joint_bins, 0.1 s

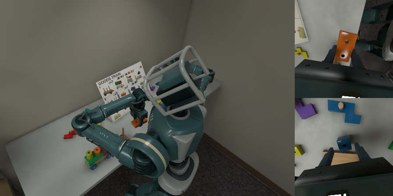R joints 107 95 -112 81 -91 84 -19, 330 -628 72, 0 0 -100, 10 -100 0, 65. L joints 89 8 -81 122 -86 98 6, 254 -30 156, 0 -1 -100, -95 32 0, 44. Torso joints 405. Base. Camera -111 532 938, 37 -65 -66, -83 -55 8

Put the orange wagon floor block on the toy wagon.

128 128 128 128 128 128 128 151 136 145 128 132 135 125 120 80 128 128 128 128
